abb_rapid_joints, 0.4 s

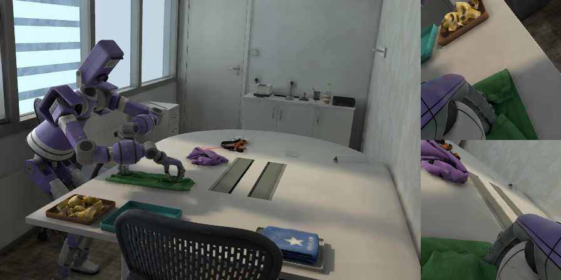R joints 86 32 -56 79 72 -45 -19, 643 -65 42, 15 18 -97, 63 74 24, 27, tips 15 26 124, 21 67 125, 4 67 125, -12 65 122. L joints 103 26 -94 122 59 -63 22, 352 -62 31, -3 15 -99, -21 97 16, 23, tips 15 -29 124, 22 -68 126, 4 -66 126, -13 -67 122. Torso joints 331. Base. Camera 1368 -1953 782, -27 93 -26, 95 29 6
T_ROB_R: MoveAbsJ [85.6,32.5,-56.3,79.5,72.4,-45.1,-19.0], vmax, fine, tool0;
T_ROB_R: g_MoveTo 26.6;
T_ROB_R: Set_thumb [15.0,25.7,124.1];
T_ROB_R: Set_index [20.8,67.2,125.0];
T_ROB_R: Set_middle [4.0,67.4,124.9];
T_ROB_R: Set_ring [-12.4,65.1,121.9];
T_ROB_L: MoveAbsJ [103.3,25.6,-93.7,121.9,58.5,-62.9,21.6], vmax, fine, tool0;
T_ROB_L: g_MoveTo 23.4;
T_ROB_L: Set_thumb [15.5,-28.6,124.2];
T_ROB_L: Set_index [21.8,-68.2,125.9];
T_ROB_L: Set_middle [3.7,-65.8,125.9];
T_ROB_L: Set_ring [-13.1,-67.1,121.8];
Set_torso [330.7];
Set_base [0.0,0.0,0.0];

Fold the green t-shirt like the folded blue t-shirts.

T_ROB_R: MoveAbsJ [87.9,31.5,-57.6,78.1,71.3,-49.2,-17.3], vmax, fine, tool0;
T_ROB_R: g_MoveTo 31.0;
T_ROB_R: Set_thumb [15.0,23.9,124.2];
T_ROB_R: Set_index [21.5,69.6,125.3];
T_ROB_R: Set_middle [3.9,70.1,125.0];
T_ROB_R: Set_ring [-12.5,69.1,121.9];
T_ROB_L: MoveAbsJ [103.3,25.3,-93.6,121.7,58.5,-62.9,21.7], vmax, fine, tool0;
T_ROB_L: g_MoveTo 31.5;
T_ROB_L: Set_thumb [15.3,-23.3,124.2];
T_ROB_L: Set_index [21.1,-70.1,125.2];
T_ROB_L: Set_middle [3.6,-70.2,125.3];
T_ROB_L: Set_ring [-12.1,-69.8,121.7];
Set_base [0.0,-0.2,0.0];
